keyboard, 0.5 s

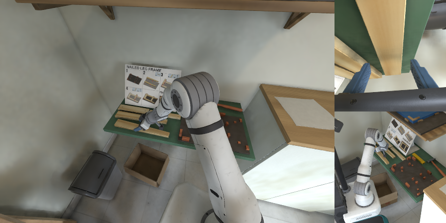R -189 646 481, -68 71 18, -27 0 -96, 70. Base. Head 29 47. Camera 1508, 0 73 68, 100 0 0

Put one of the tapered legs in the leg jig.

> f20 s1
